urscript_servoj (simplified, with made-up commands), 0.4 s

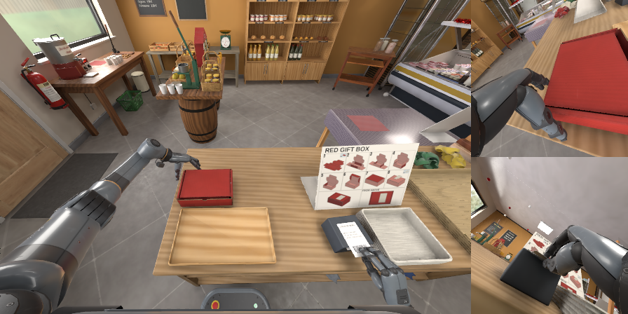R joints -42 15 13 80 -10 72 31, 271 -447 899, 93 10 -34, 34 5 94, 0, tips 17 40 123, 24 54 124, 6 54 124, -14 42 56. L joints 44 37 -37 33 -79 65 108, 638 243 882, -17 -12 -98, -58 81 0, 96, tips 17 13 122, 29 -106 123, 6 -107 124, -18 -107 121. Torso joints 766. Base. Head 0 46. Camera 132 0 1522, 70 0 -72, 0 -100 0
right: servoj([-0.7392, 0.2615, 0.2188, 1.3937, -0.1669, 1.2580, 0.5383])
right: rq_move(255)
right: set_thumb([0.017, 0.040, 0.123])
right: set_index([0.024, 0.054, 0.124])
right: set_middle([0.006, 0.054, 0.124])
right: set_ring([-0.014, 0.042, 0.056])
left: servoj([0.7608, 0.6470, -0.6461, 0.5815, -1.3864, 1.1346, 1.8930])
left: rq_move(0)
left: set_thumb([0.017, 0.013, 0.122])
left: set_index([0.029, -0.106, 0.123])
left: set_middle([0.006, -0.107, 0.124])
left: set_ring([-0.018, -0.107, 0.121])
set_torso([0.766])
set_base([0.000, 0.000, 0.0000])
set_head([-0.0010, 0.8006])

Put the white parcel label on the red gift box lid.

right: servoj([-0.7436, 0.2623, 0.2200, 1.4005, -0.1670, 1.2544, 0.5413])
right: set_thumb([0.019, 0.053, 0.118])
right: set_index([0.023, 0.047, 0.121])
right: set_middle([0.006, 0.046, 0.121])
right: set_ring([-0.013, 0.042, 0.056])
left: servoj([0.7626, 0.6453, -0.6468, 0.5783, -1.3868, 1.1346, 1.8924])
left: set_index([0.029, -0.106, 0.124])
set_base([0.000, 0.000, -0.0003])
